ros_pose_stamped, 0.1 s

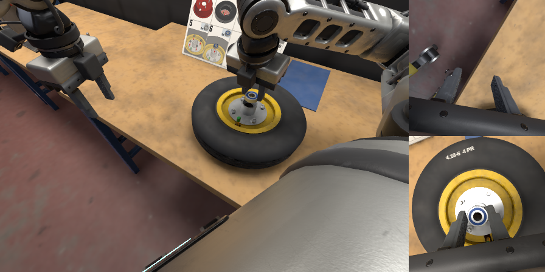R 326 -323 135, 12 -33 -94, -94 -34 0, 33. L 466 10 152, 0 0 -100, 65 -76 0, 50. Base. Head -32 54. Camera 102 -39 416, 50 -31 -81, -53 -85 0
right_pose: {position: {x: 0.3256, y: -0.3228, z: 0.1355}, orientation: {x: 0.805, y: -0.567, z: 0.143, w: 0.101}}
right_gripper: {position: 0.0334}
left_pose: {position: {x: 0.4658, y: 0.0105, z: 0.1520}, orientation: {x: -0.938, y: -0.347, z: -0.001, w: 0.001}}
left_gripper: {position: 0.0504}
base: {forward: 0.0000, left: 0.0000, turn_left: 0.000}
head: {pan: -0.557, tilt: 0.943}

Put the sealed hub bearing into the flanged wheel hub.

right_pose: {position: {x: 0.3260, y: -0.3219, z: 0.1253}, orientation: {x: 0.805, y: -0.567, z: 0.143, w: 0.101}}
right_gripper: {position: 0.0234}
left_pose: {position: {x: 0.4658, y: 0.0105, z: 0.1521}, orientation: {x: -0.938, y: -0.347, z: -0.001, w: 0.001}}
